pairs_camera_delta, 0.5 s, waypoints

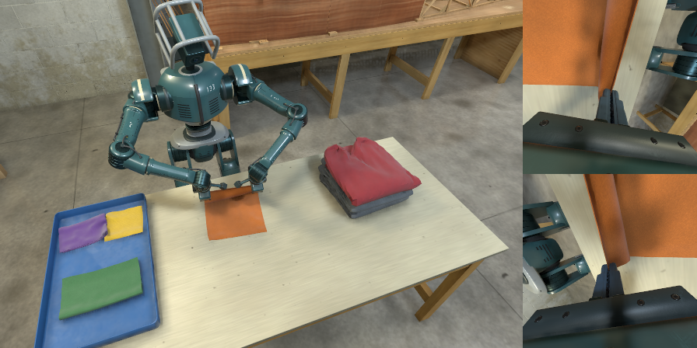R -253 82 1415, -11 28 95, 19 95 -26, 2. L -36 50 1444, -11 28 95, -18 -95 25, 2. Base. Camera 1938, 0 -71 -70

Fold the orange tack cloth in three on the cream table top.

R: position x=+0 y=-14 z=-3 rotation rx=-2.9 ry=+0.4 rz=-0.3 grip=+2 | L: position x=+0 y=-13 z=-3 rotation rx=-2.9 ry=+1.0 rz=-0.4 grip=+1 | base forward=+0 left=+0 turn_left=+0.0
